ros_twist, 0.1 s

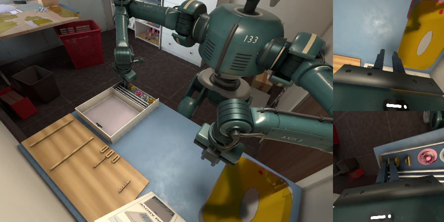R 296 -393 838, -21 -30 -93, 1 95 -31, 8. L 454 146 929, -9 1 -100, -1 100 1, 22. Base. Camera 728 145 1371, -57 -36 -74, -60 80 8

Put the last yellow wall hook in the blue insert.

right_twist: {linear: {x: 0.007, y: 0.008, z: -0.005}, angular: {x: 0.04, y: -0.01, z: 0.00}}
right_gripper: {position: 0.000}
left_twist: {linear: {x: 0.000, y: 0.000, z: 0.000}, angular: {x: 0.00, y: 0.00, z: 0.00}}
left_gripper: {position: 0.022}
cmd_vel: {linear: {x: 0.000, y: 0.000}, angular: {z: 0.00}}
